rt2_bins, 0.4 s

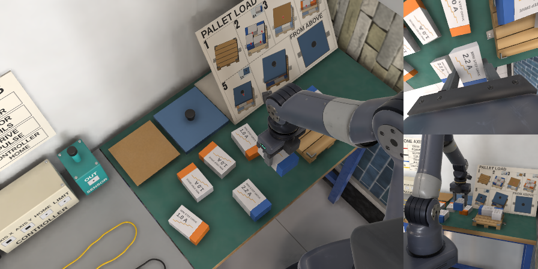R 396 175 109, 0 1 -100, 48 -88 -1, 53. Camera -82 361 1108, 49 -1 -87, -14 -99 -7

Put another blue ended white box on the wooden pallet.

0 167 70 126 128 128 133 154
